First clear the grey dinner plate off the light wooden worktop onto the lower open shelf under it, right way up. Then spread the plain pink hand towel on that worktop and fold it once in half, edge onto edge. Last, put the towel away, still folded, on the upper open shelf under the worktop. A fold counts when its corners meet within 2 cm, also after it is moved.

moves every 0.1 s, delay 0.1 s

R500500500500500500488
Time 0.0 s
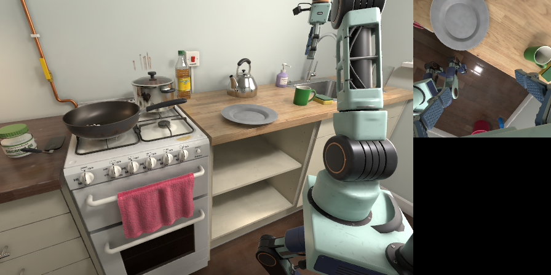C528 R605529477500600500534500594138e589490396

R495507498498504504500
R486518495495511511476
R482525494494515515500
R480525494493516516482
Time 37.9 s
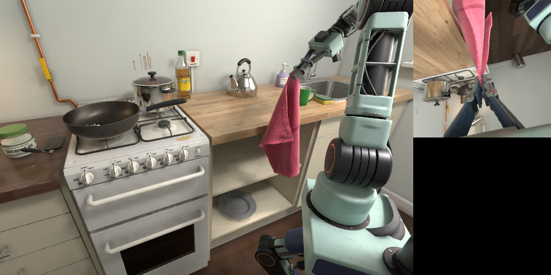C528 R585541452430566472540505409002e602491389

hold
hold
hold
hold
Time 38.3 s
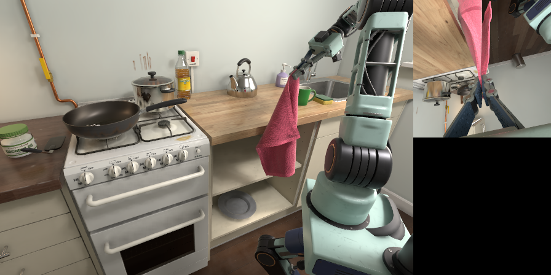C528 R585541452430566472540505409002e602491389

hold
hold
hold
hold
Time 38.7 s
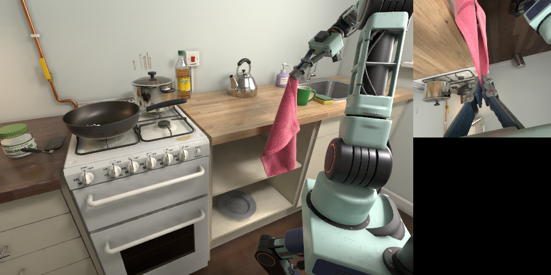C528 R585541452430566472540505409002e602491389

hold
hold
hold
hold
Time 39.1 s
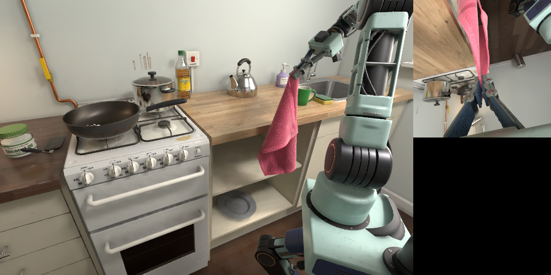C528 R585541452430566472540505409002e602491389

hold
hold
hold
hold
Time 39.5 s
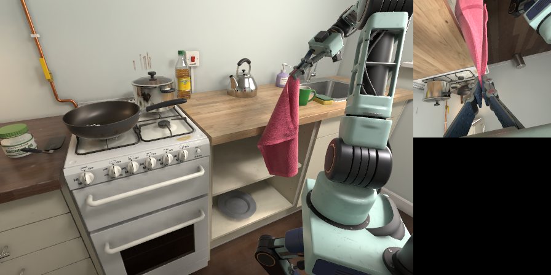C528 R585541452430566472540505409002e602491389

hold
hold
hold
hold
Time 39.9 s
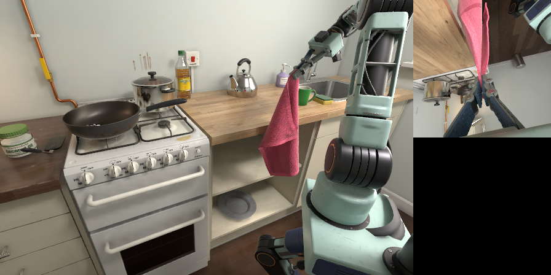C528 R585541452430566472540505409002e602491389

hold
hold
hold
hold
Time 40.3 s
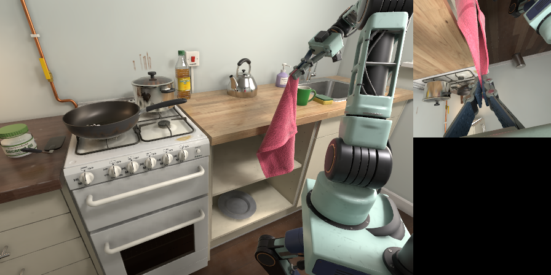C528 R585541452430566472540505409002e602491389

hold
hold
hold
R507521505498500498500
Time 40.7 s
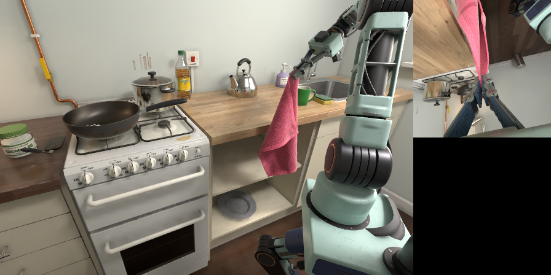C528 R585541452430566472540505409002e602491389

R514543510496500497500
R516551513495499497500
R516550511496499495500
R516549511496500494500
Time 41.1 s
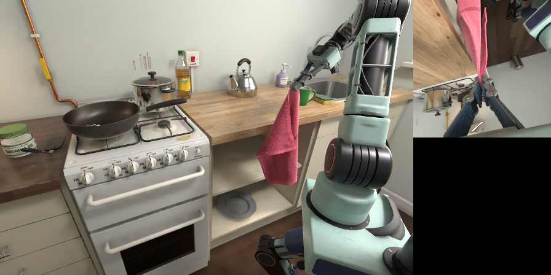C528 R590556456432566468541499409002e605496397

R516550511496500495500
R515549512496499496500
R514547513497499496500
R507537518501500498500
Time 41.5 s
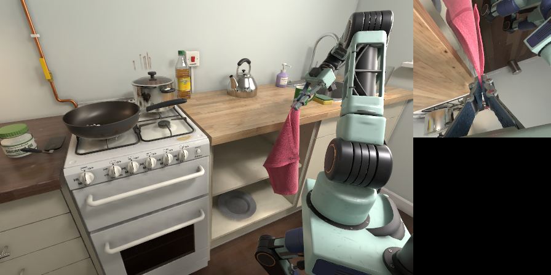C528 R596578461437568463542490410002e608505408

R499528523505500500500e507516514
R491517528508500502500
R486509531509500503500
R481503531509501504500
